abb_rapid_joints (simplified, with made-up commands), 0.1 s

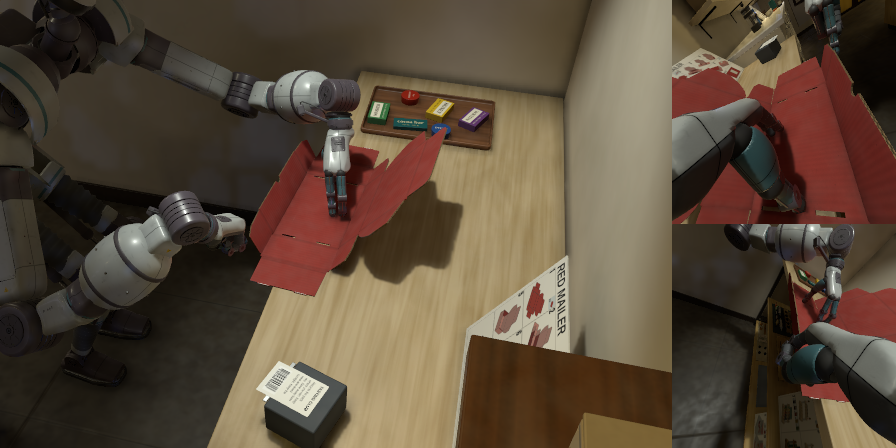R joints 54 39 -5 120 74 -97 -30, 609 -251 834, 1 -1 -100, 40 92 0, 0, tips 45 96 117, 40 132 153, 8 50 80. L joints 80 25 -34 93 68 -85 -32, 787 60 820, 2 -2 -100, -30 95 -3, 117, tips 21 11 152, 30 -126 155, 6 -128 154. Torso joints 331. Base. Camera 1090 -1298 1979, -16 72 -67, 97 23 2
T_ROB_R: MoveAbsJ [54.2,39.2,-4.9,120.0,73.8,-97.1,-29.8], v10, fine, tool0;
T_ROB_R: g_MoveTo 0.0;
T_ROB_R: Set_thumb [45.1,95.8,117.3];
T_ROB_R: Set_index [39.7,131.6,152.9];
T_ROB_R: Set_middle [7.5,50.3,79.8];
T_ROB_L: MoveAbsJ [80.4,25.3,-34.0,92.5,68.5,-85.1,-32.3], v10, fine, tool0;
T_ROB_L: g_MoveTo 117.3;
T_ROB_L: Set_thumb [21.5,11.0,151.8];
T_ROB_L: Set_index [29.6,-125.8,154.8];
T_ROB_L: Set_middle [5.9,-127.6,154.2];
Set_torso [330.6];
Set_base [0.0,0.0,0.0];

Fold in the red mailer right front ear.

T_ROB_R: MoveAbsJ [59.9,36.8,-8.8,113.1,74.5,-98.6,-34.6], v300, fine, tool0;
T_ROB_R: Set_thumb [44.3,95.9,117.0];
T_ROB_R: Set_index [40.1,136.0,150.4];
T_ROB_R: Set_middle [7.5,50.0,80.3];
T_ROB_L: MoveAbsJ [80.1,24.9,-34.9,91.3,68.0,-85.4,-32.6], v80, fine, tool0;
T_ROB_L: g_MoveTo 102.2;
T_ROB_L: Set_thumb [23.6,5.7,153.1];
T_ROB_L: Set_index [29.7,-128.0,154.6];
T_ROB_L: Set_middle [5.9,-127.6,155.3];
